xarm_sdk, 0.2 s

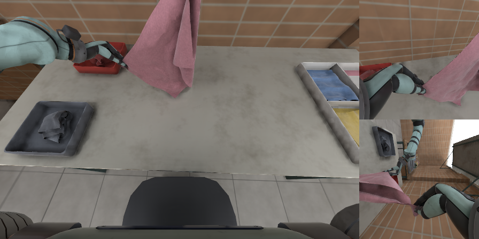R 559 -33 404, 69 17 -70, -2 98 21, 0, tips 8 39 102, 15 45 105, 4 43 105. L 560 194 168, -2 -69 -72, -100 -5 7, 0, tips 11 -36 105, 18 -41 105, 5 -42 106. Base. Head 0 49. Camera 190 1 451, 46 0 -89, 0 -100 0
right.set_servo_cartesian([559.2, -33.3, 403.7, 163.2, 42.9, 169.6])
right.set_gripper_position(0)
right.move_thumb(8.5, 39.0, 101.9)
right.move_index(15.0, 45.1, 104.8)
right.move_middle(3.6, 43.4, 104.8)
left.set_servo_cartesian([559.7, 194.5, 168.4, 174.3, -43.5, -83.2])
left.set_gripper_position(0)
left.move_thumb(10.7, -36.0, 105.4)
left.move_index(18.3, -40.5, 105.0)
left.move_middle(5.0, -41.6, 106.3)
base.move(0.0, 0.0, 0.0)
head.move(0.0, 48.7)

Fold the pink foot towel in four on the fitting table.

right.set_servo_cartesian([559.1, -40.3, 397.5, 164.6, 38.5, 165.4])
right.move_thumb(15.4, 56.2, 93.6)
right.move_index(16.7, 30.7, 98.1)
right.move_middle(3.8, 38.1, 101.5)
left.set_servo_cartesian([560.8, 208.9, 186.0, 176.0, -40.1, -86.8])
left.move_thumb(14.5, -59.9, 95.9)
left.move_index(16.2, -25.8, 98.7)
left.move_middle(4.3, -32.8, 101.9)
